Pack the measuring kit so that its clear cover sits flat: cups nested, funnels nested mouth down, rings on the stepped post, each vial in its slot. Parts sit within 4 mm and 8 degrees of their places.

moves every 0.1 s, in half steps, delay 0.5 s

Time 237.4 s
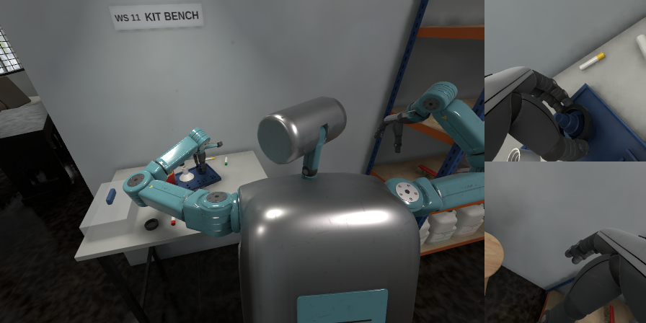C532 R632598429500600500495500600096t515488623i521606624m504606625e675598369 L445642467501600501548500412049t515487624i524423625m506423625e414611387

L499502502
L499504502503500499500
L502506501
L502506501
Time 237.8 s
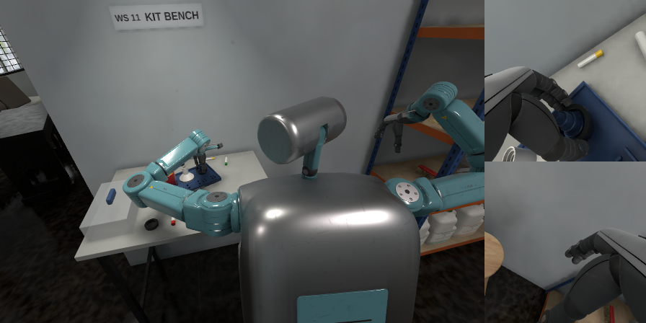C532 R632598429500600500495500600096t515488623i521606624m504606625e675598369 L445643467501600501548500413049t515487624i524423625m506423625e414611387

L502508501
L500508500
L500508500
L500508500
L500508500
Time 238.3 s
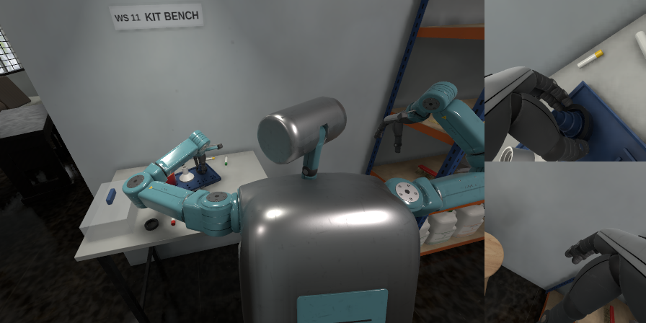C532 R632598429500600500495500600096t515488623i521606624m504606625e675598369 L445644467501600502548501413049t515487624i524423625m506423625e414612386

L500506500
L500504500
hold
hold
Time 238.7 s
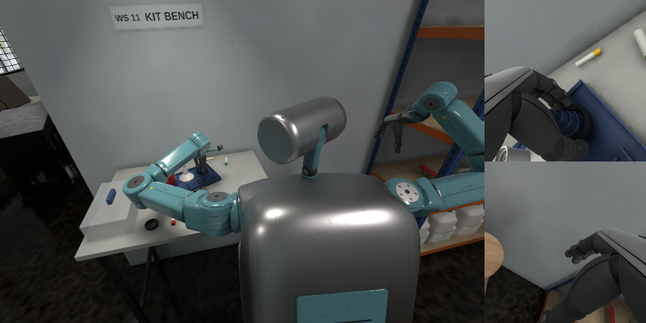C532 R632598429500600500495500600096t515488623i521606624m504606625e675598369 L445646467501600502548501412049t515487624i524423625m506423625e414612386

hold
Lt500496500i500502500m500502500
Lt499500500i500501500m500501500
Lt500501500i500499500m500499500
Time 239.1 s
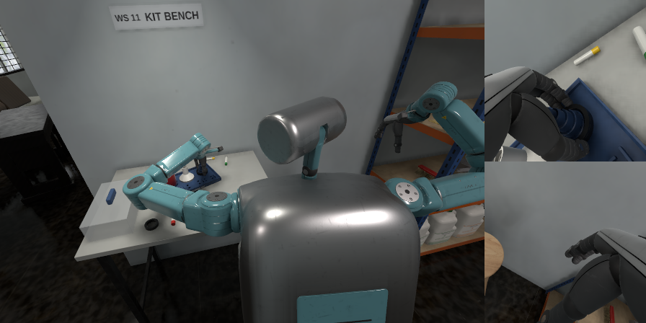C532 R632598429500600500495500600096t515488623i521606624m504606625e675598369 L445647467501600502548501413049t515487624i524423625m506423625e414613386

Lt500501500i500498500m500498500
Lt500502500i500497500m500497500
Lt500503500i500497500m500497500
Lt500504500i500493500m500494500
Lt501502500
Li500496500
hold
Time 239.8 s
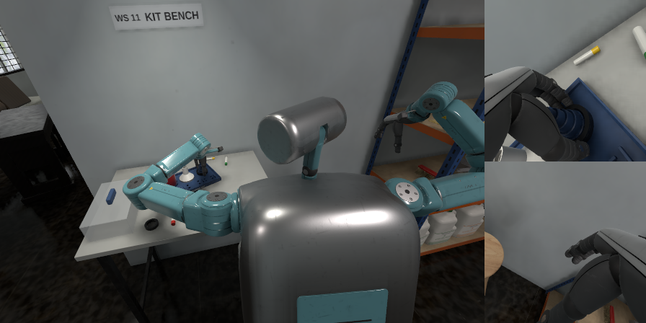C532 R632598429500600500495500600096t515488623i521606624m504606625e675598369 L445647467501600502548501413053t514489624i524421625m506421625e414613386

hold
hold
L500490500
L498478499
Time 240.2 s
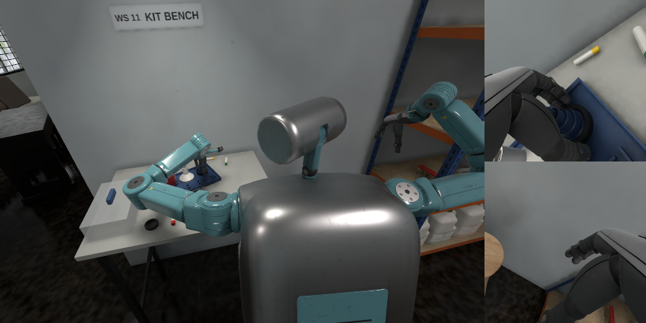C532 R632598429500600500495500600096t515488623i521606624m504606625e675598369 L445647467501600502548501413062t515492624i524415626m507415625e414613386

L498462499499500502500
L500452500
L502446501497500501500
L501442498i500499500m500499500
L496440488500504500500e498472499
L489446474500510500500m500499500
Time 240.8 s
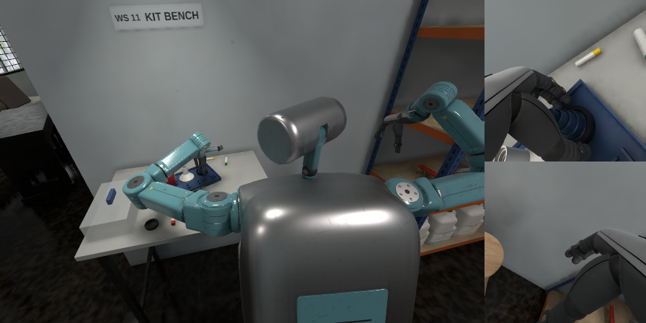C532 R632598429500600500495500600096t515488623i521606624m504606625e675598369 L445644467501600502548501413062t515492624i524415626m507415625e414611387

L478466450497518501500
L467490428498524499500
L463502413500528500500
L464506409500530500500
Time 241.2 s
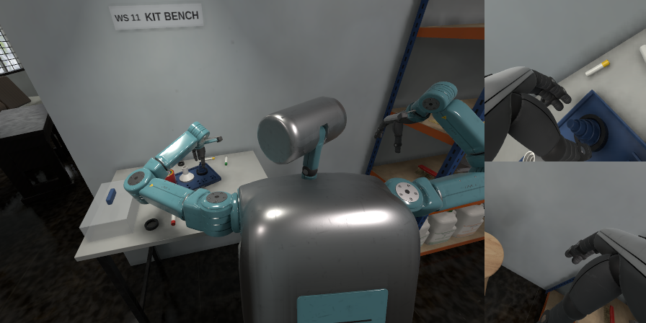C532 R632598429500600500495500600096t515488623i521606624m504606625e675598369 L445632467501600501548500412063t515492624i524414626m507415625e414607388

L463504413500530500500
L460502414498530499500
L460502410498530499500
L460502408499530497500
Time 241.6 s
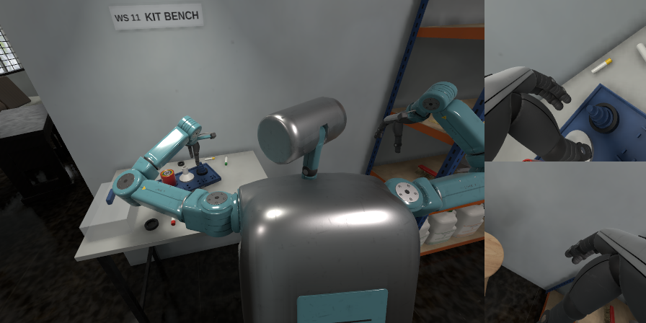C532 R632598429500600500494500600096t515488623i521606624m504606625e675598369 L439626455500600500535500406063t515492624i524414626m507414625e408605372

L462502409499530497500
L464504409500530500500e530492391
L463504407500530500500
L461506406498530499500
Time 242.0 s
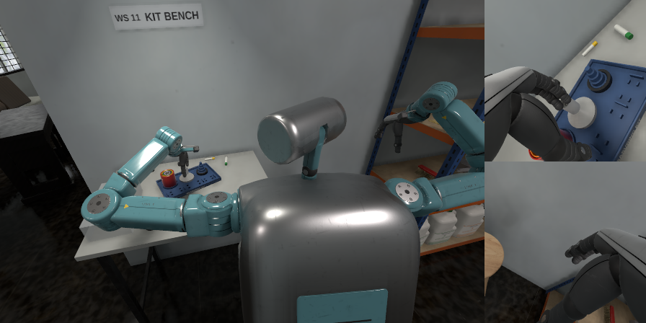C532 R632598429500600500495500600096t515488623i521606624m504606625e675598369 L431627436500600500513500401063t515492624i524414626m507414625e405600345

L462506409498530499500
L463504413498530499500e535524441
L465508418497528501500
L468516430497524501500
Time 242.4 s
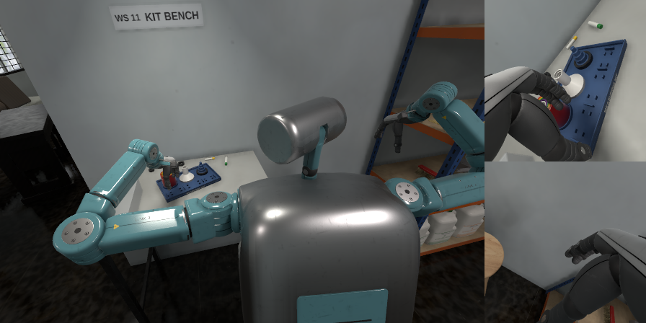C532 R632598429500600500494500600096t515488623i521606624m504606625e675597368 L424628416500600501491501400063t515492624i524414626m507414625e411598320

L477526451497516501500
L484536472498510499500
L490540487
L495540496
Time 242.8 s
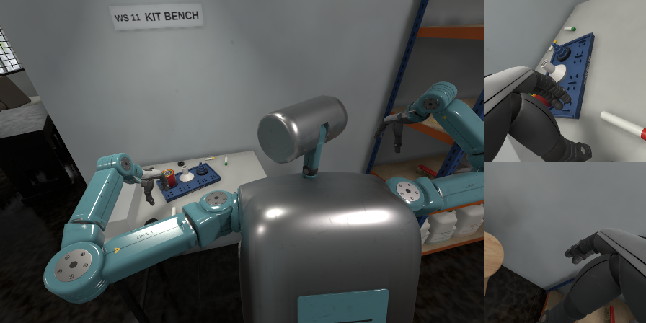C532 R632598429500600500495500600096t515488623i521606624m504606625e675598369 L416629397501600501470501405063t515492624i524414626m507414625e419602306

L499536497
L500534500499500502500
L500528500
L500522500
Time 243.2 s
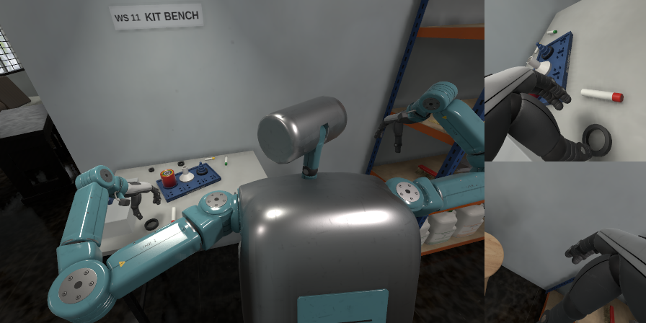C532 R632598429500600500495500600096t515488623i521606624m504606625e675598369 L411635387501600500460501409063t515492624i524414626m507414625e423605302

L500512500
hold
hold
L499504502i500501500m500501500
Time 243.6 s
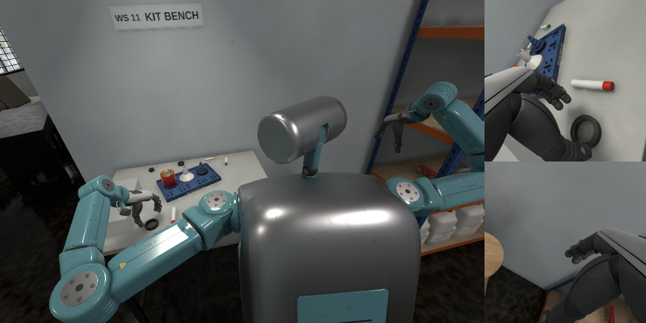C532 R632598429500600500495500600096t515488623i521606624m504606625e675598369 L411643387501600500459500409063t515492624i524414626m507414625e424606301

L499508502e499510502
L499512502
L498512499
L498512499
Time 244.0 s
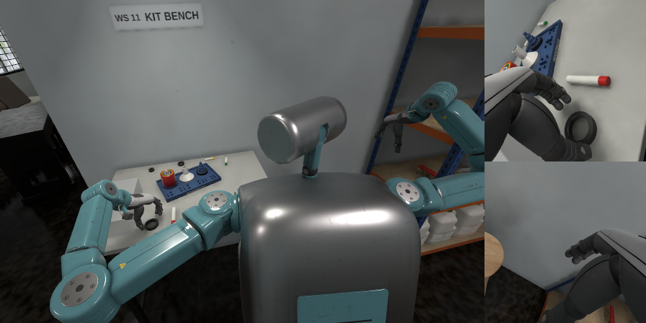C532 R632598429500600500495500600096t515488623i521606624m504606625e675598369 L411645387500600500459500409063t515492624i524414626m507414625e424606301

L497512501
L499510502
L499508502
L500506500
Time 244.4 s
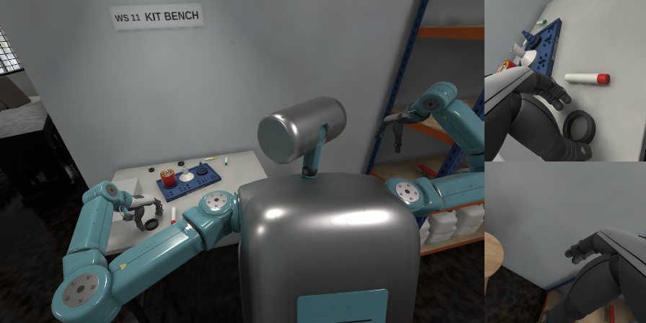C532 R632598429500600500495500600096t515488623i521606624m504606625e675598369 L411647387500600500459500409062t515492624i524415626m507415625e424607301

hold
hold
Lt500496500i500502500m500503500
Lt500494500i500505500m500505500
